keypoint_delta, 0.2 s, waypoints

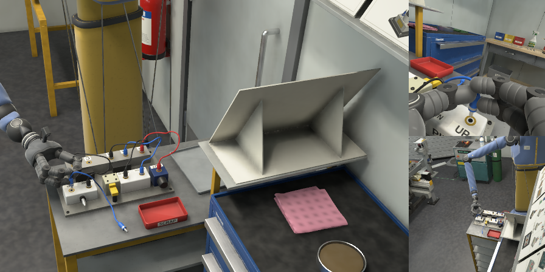R -327 1015 1210, 74 13 -66, -65 -15 -75, 0, tips 0 -12 161, 15 1 157, -15 11 162. Base. Camera 1116, 4 57 82, 100 -6 0

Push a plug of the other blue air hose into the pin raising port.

R497503503500502499500501499t500510493i500500500m500487494 B500500500
